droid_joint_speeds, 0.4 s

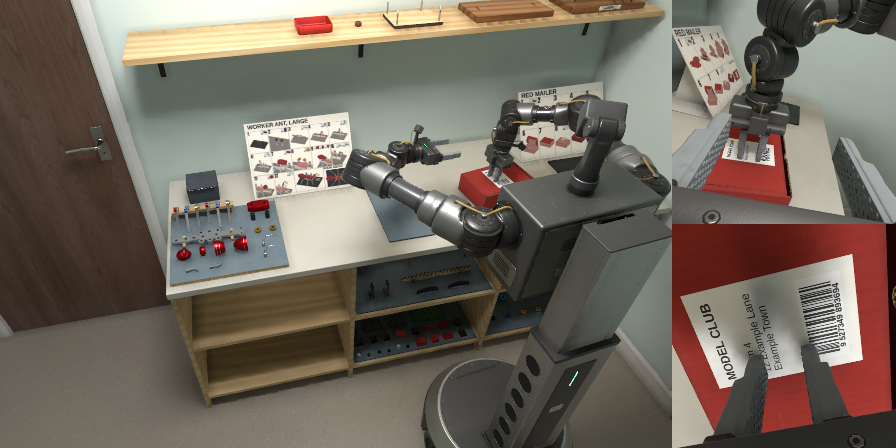R joints 97 18 -112 73 -72 11 51, 619 -196 891, 3 0 -100, -100 -9 -3, 28. L joints 96 34 -124 89 30 36 -85, 590 40 1089, -1 -100 -5, -100 1 1, 80. Torso joints 715. Base. Camera -689 886 2037, 71 -23 -66, -31 -95 0

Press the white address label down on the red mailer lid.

[-0.02, -0.01, -0.01, -0.03, 0.01, 0.00, -0.02, 0.75, -0.01, -0.01, 0.00, -0.02, 0.00, 0.01, 0.01, 0.27, -0.001, 0.000, 0.000, 0.000]
